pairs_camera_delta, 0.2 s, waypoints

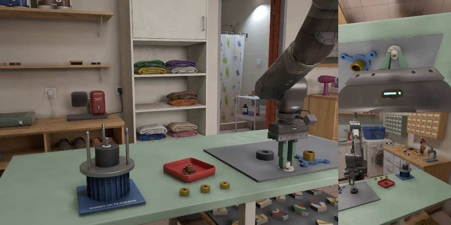R 355 149 860, 1 99 15, -94 6 -33, 20. Camera 318, -1 -99 -16

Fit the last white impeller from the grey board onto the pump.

position x=+0 y=-11 z=-2 grip=-5
